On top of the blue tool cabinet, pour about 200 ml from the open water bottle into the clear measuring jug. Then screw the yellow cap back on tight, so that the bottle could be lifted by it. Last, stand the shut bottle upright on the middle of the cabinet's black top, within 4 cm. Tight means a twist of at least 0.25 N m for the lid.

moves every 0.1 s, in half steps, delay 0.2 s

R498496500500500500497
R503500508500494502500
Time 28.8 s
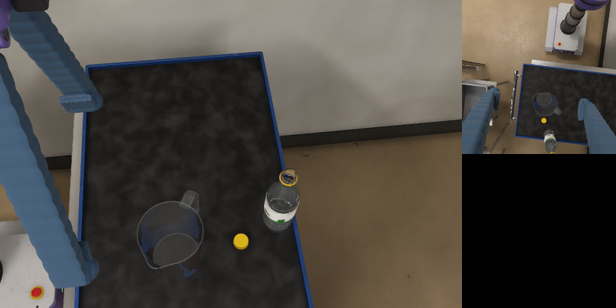C560 R459623310500600500489500599190e356501340

R513506518499484504495
R525514529497474509500
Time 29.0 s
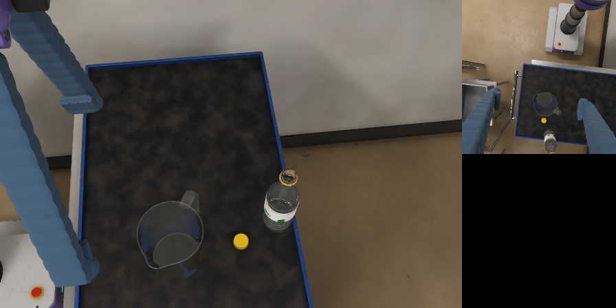C560 R459623310500600500488500599187e356501340

R532518538498468510495
R535520541496466513500
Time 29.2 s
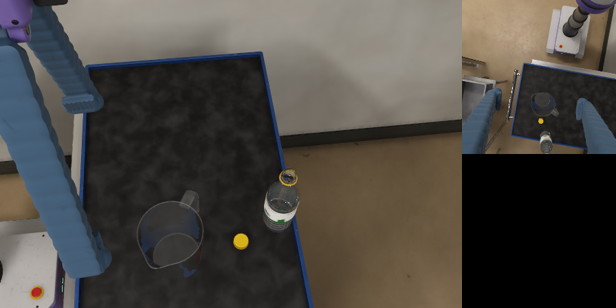C560 R461624312498600499480500598182e359502341

R535522541496466511495
R535524541496464511500
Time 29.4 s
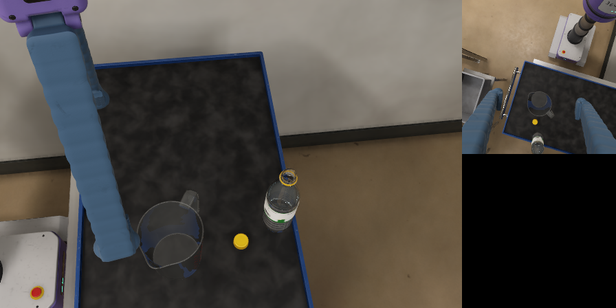C560 R465627316493600498468500595177e365506342

R535524541494464511495
R537526541492466511500
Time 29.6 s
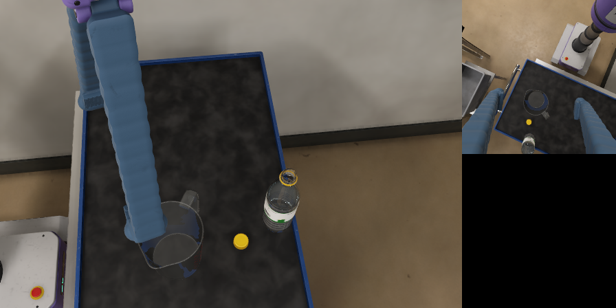C560 R470630322488599494453500588172e376513346

R535526543492466511495
R535528541490468512500
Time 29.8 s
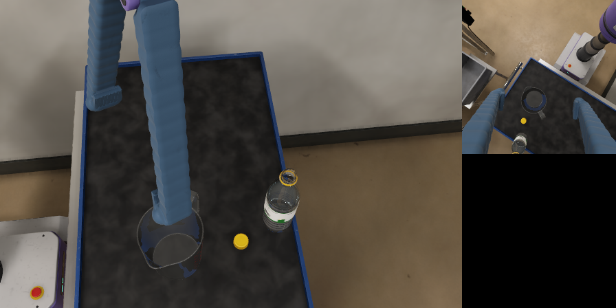C560 R474633327484598489441500581167e384519350

R537528541488466512495
R537530543487466510500
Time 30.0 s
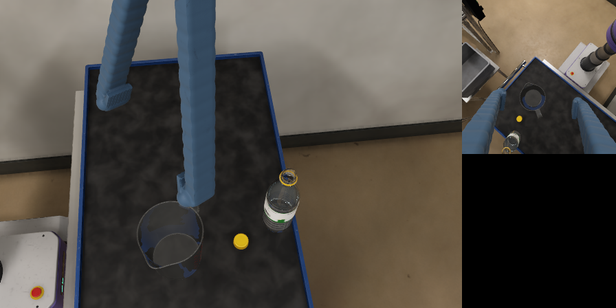C560 R477636330482597484434500575162e387522352

R537532541485468510495
R536532537485468508500
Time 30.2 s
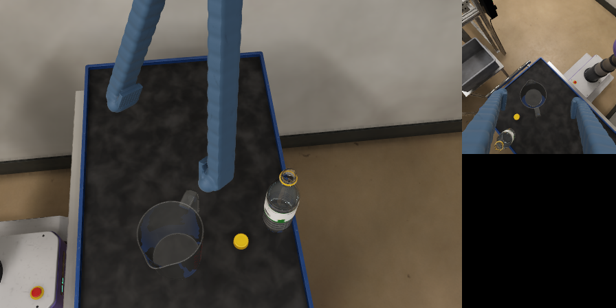C560 R482639335480595478425499566157e394528358

R538536539483468509495
R536536539481468507500
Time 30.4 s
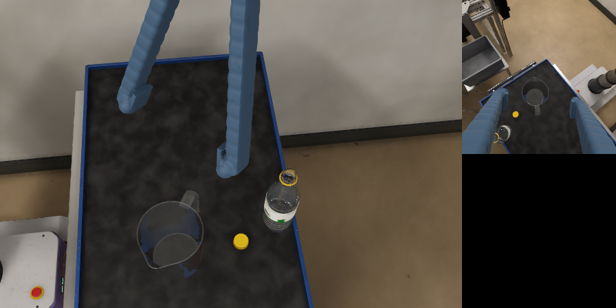C560 R487644340479592468416499554152e401538367

R536538539481468507495
R536538539481468505500
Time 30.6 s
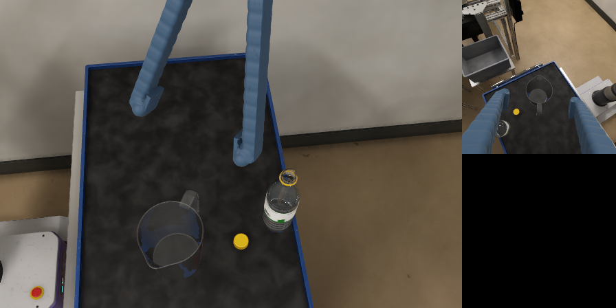C560 R490647343480590462411499546147e404541371

R538542535479468505495
R538544535478468503500
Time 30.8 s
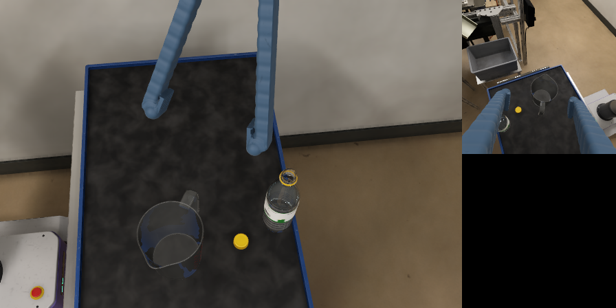C560 R494652348482587453406499535142e407547378

R538546535476468502496
R535546531476470500500
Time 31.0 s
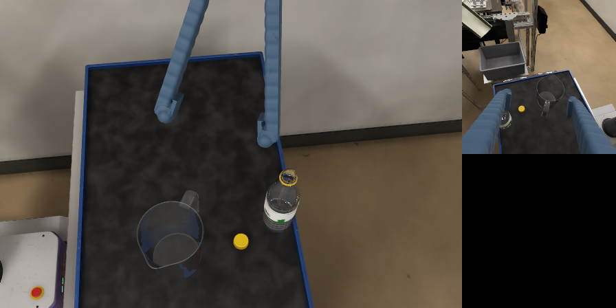C560 R500659353487581443402499521137e410555389

R535550531476470500496
R538552527476470500500
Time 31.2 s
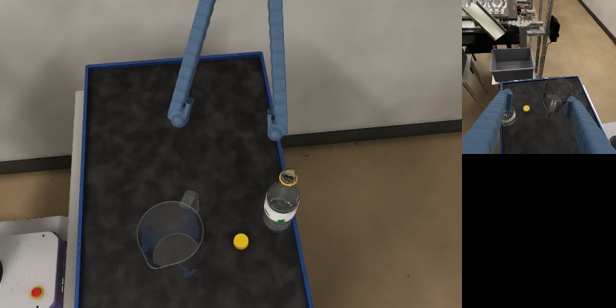C560 R503662355491576436401499513133e410557393

R536556525475472498496
R534558523473472496500
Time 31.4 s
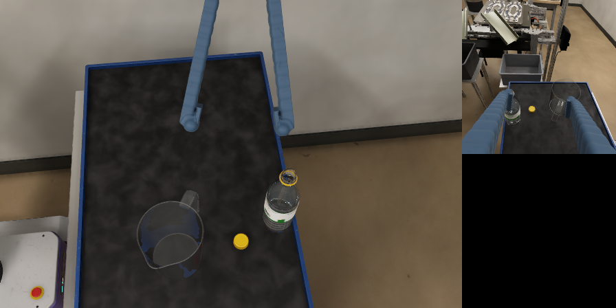C560 R509670359500568427400499499129e411565403

R533562517473472494497
R532568513472474492500
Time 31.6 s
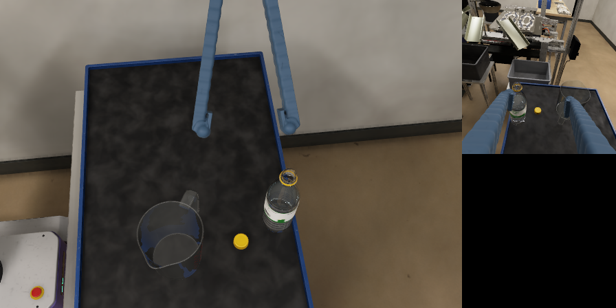C560 R513677361508561421401499490125e412571409

R531572507472474492500
R529578502470476490500
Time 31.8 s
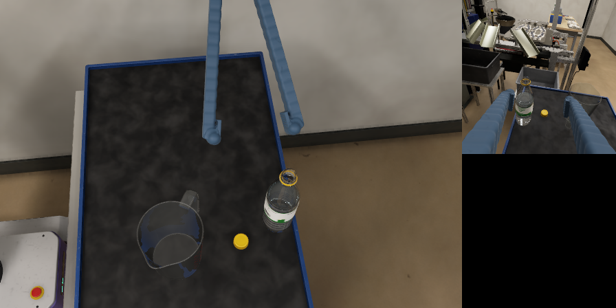C560 R516682363514554417402499483122e412574411

R523580494470480488500
R518574487474484490500
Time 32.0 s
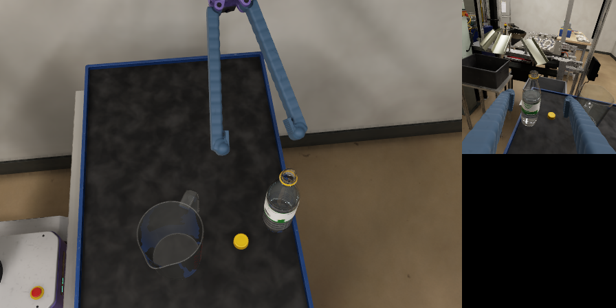C560 R520693363525542413404499472122e413587419

R512560484481486493503
R504536487489490494500
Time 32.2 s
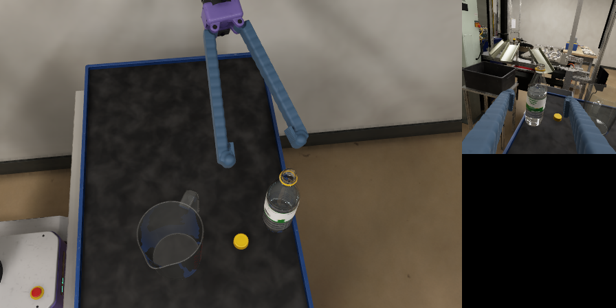C560 R523702362531531410406499467122e415598421

hold
R498498498500498500495
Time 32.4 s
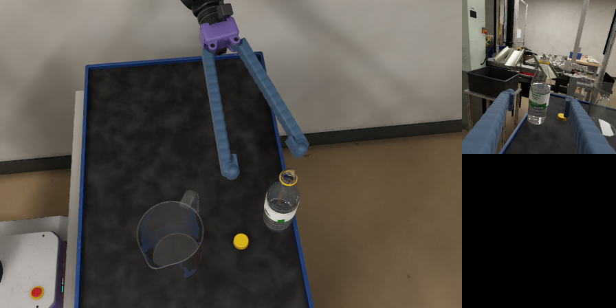C560 R523706361534527410407499464125e416602422

R498496498500500500500
hold
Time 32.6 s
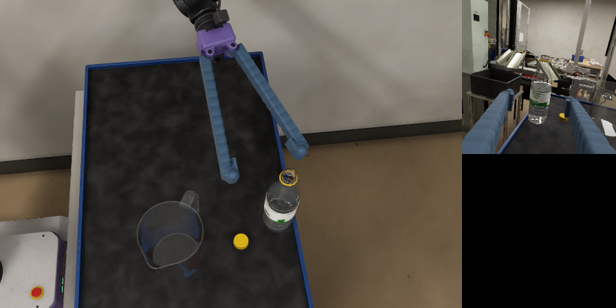C560 R524707361536526410407500463125e416604422

hold
hold
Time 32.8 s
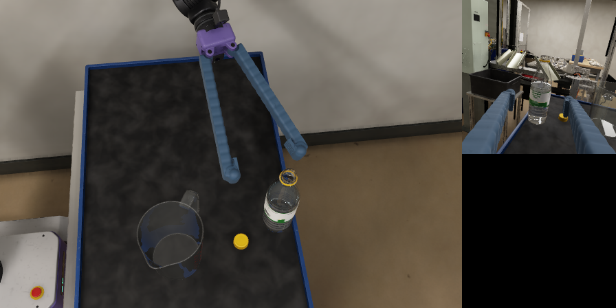C560 R523707361536525410407500463120e416604422

hold
hold
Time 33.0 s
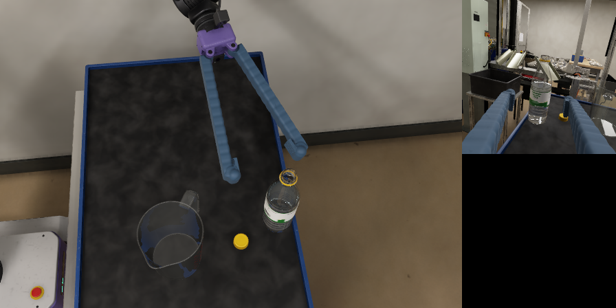C560 R524707361536525410407500463120e416605422

R498496500
R496492499
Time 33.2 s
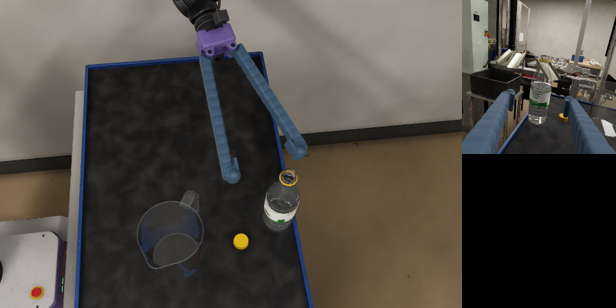C560 R524707361536526410407500463120e416604422

hold
hold
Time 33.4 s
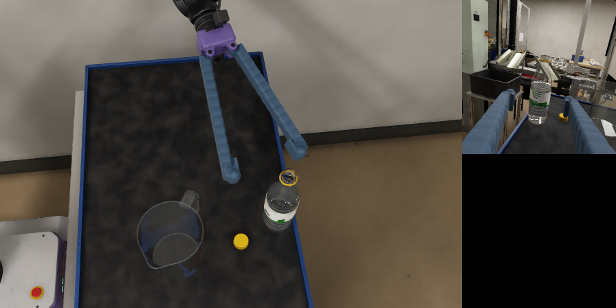C560 R524707361536526410407500463120e416604422

hold
R500498498500500500495
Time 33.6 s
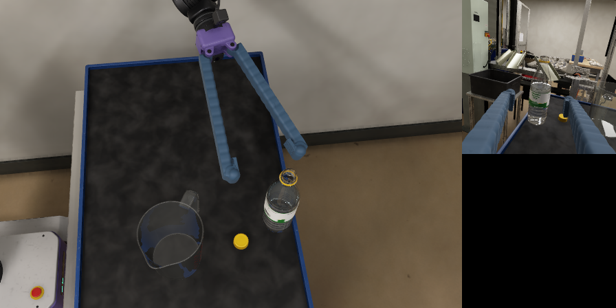C560 R523706360536526410407500463120e416604422

R504502483
R511506464500500500486
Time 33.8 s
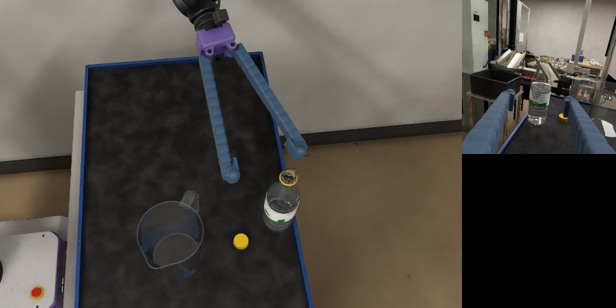C560 R523707360536526410407500463118e416604422

R517510449
R522512442500500500486
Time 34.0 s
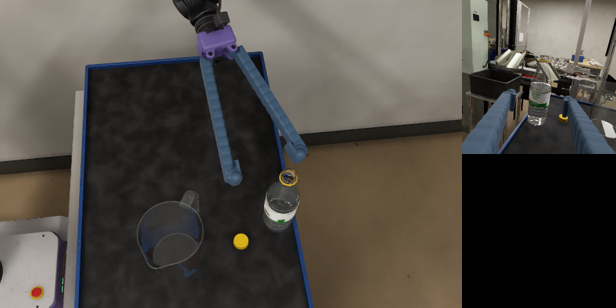C560 R525708357535526410407500463104e417605420

R520512446
R515510453500500500492
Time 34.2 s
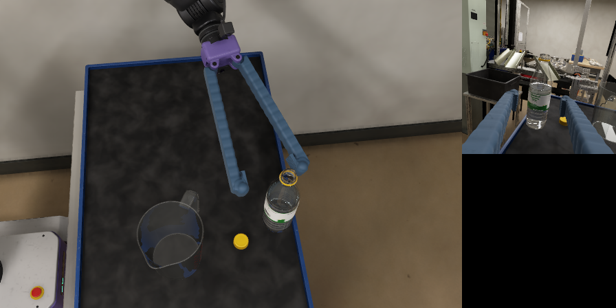C560 R527709351535526410407500464090e419606416

R511506464
R508504472
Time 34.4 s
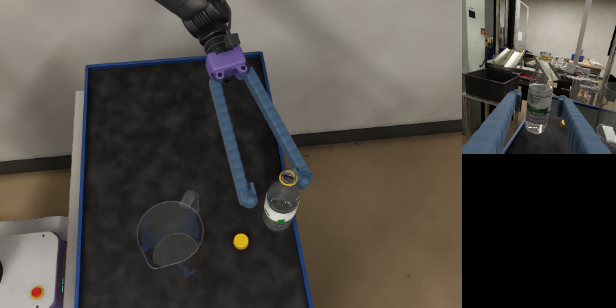C560 R529711345535526410407499464082e421608413

R504500485
R499498496
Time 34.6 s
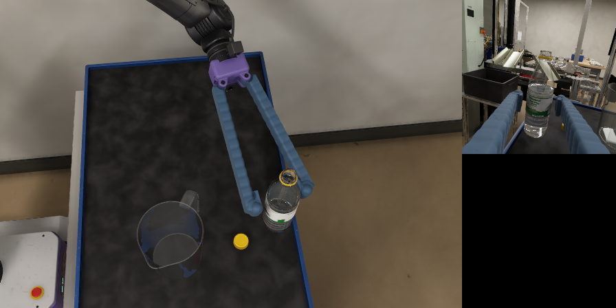C560 R530712343535526410407499464082e421608411

hold
R498496500502498500470
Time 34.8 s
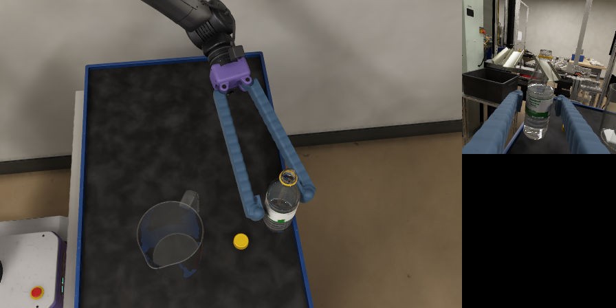C560 R530712341535525410407500464082e422608410

hold
R498496498500500500500
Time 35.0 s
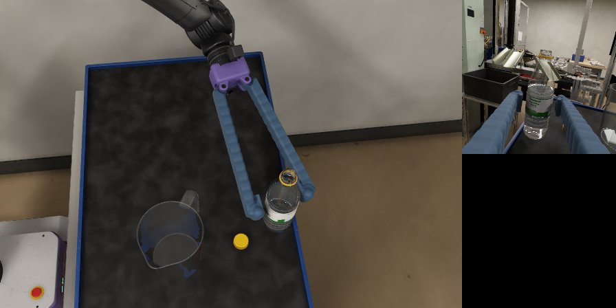C560 R530712342535526410407500463082e422608410

R498496500
hold
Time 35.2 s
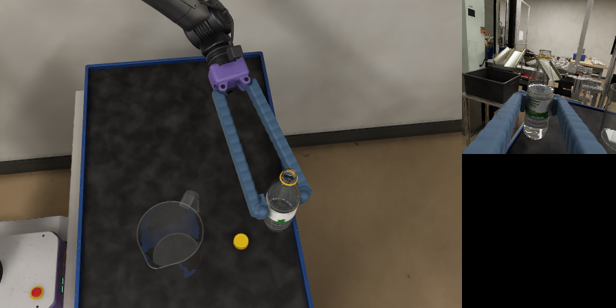C560 R530712341536526410407500463062e422607410

hold
R496474499501500494500
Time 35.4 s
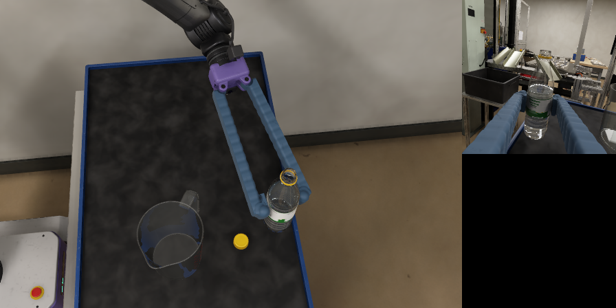C560 R531712341536526410407500463059e422607410

R494450499504500489490
R490432498509502480500
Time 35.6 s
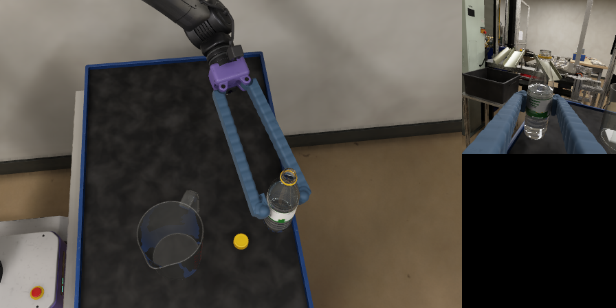C560 R530711341536525410407501463059e421606410

R483430494513504476500
R483446494512502472500
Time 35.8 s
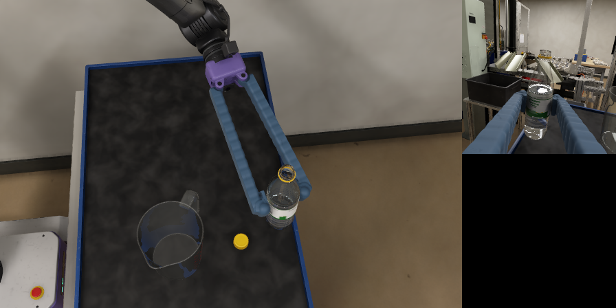C560 R530706341538525411408506462059e421602410

R481466493512504470500
R483480493511504468500
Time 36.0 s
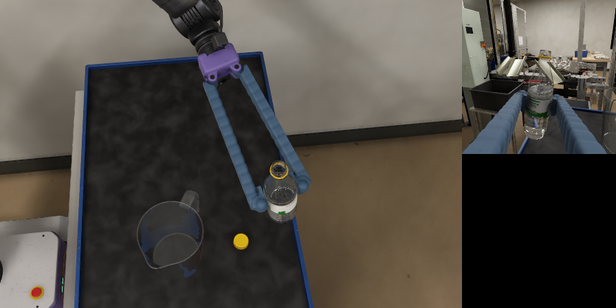C560 R528699341541526413409518463059e419592409

R483488493514504470500
R481492493514504470500
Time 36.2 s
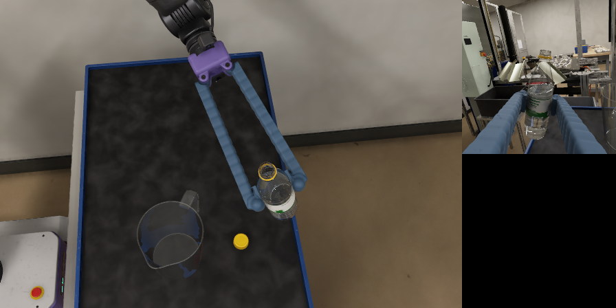C560 R527697340544525413412531464059e418587408

R479492493512504470500
R479492493512502470500
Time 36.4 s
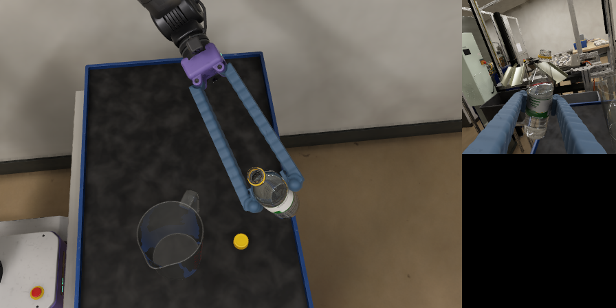C560 R525696339547523415417546467059e417583408

R479494493512502470500
R476494491513502468500
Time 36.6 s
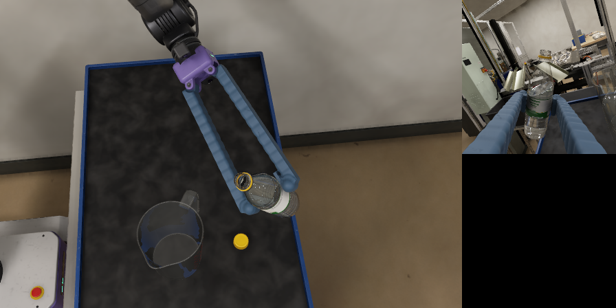C560 R523696338549521416423556469059e416582408

R476494491513504468500
R474494490512504470500
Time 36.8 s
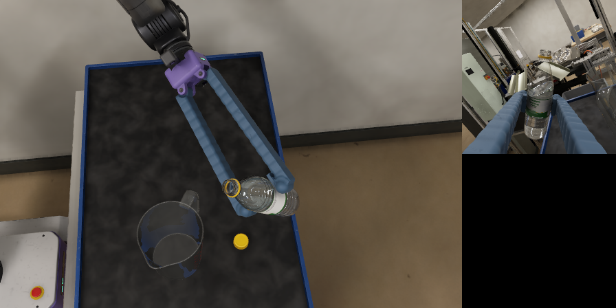C560 R520696338552519417431567472059e416581408

R472494488512502470500
R472494490511500468500
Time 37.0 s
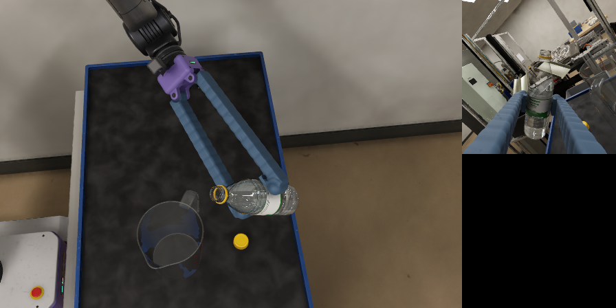C560 R519696337553518417437574475059e416581408

R472494488512502470500
R474496490511504476500
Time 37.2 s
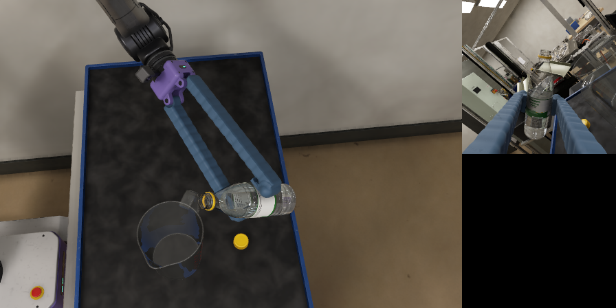C560 R516696336555515418446582478059e416581408

R480494491507504481500
R487494494504502487500
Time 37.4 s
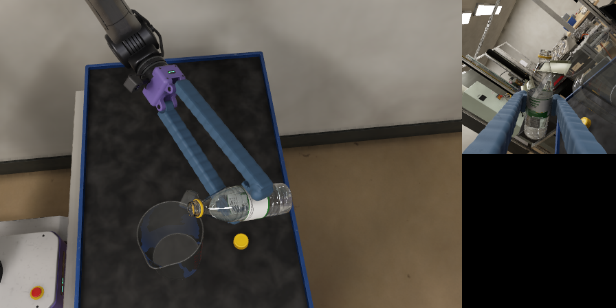C560 R513696335557512419456588482059e416582407

hold
hold
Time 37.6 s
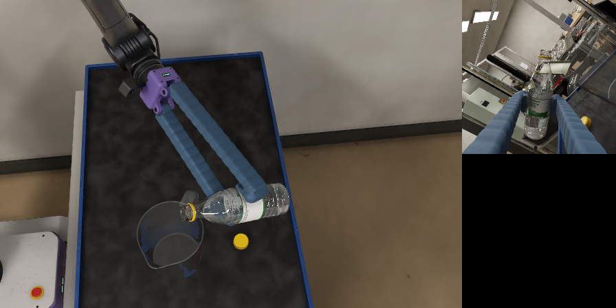C560 R511696334557511418461591485059e417583408

hold
hold
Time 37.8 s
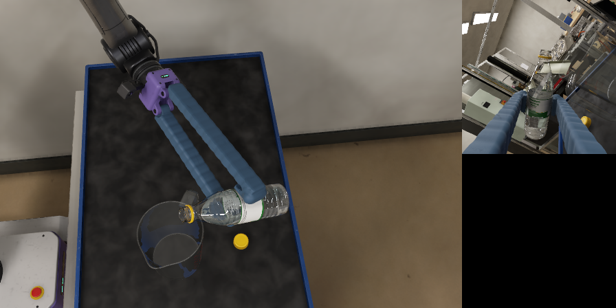C560 R511696334557510418462591485059e417583408

R500488502506498485500
R505482505510498472500
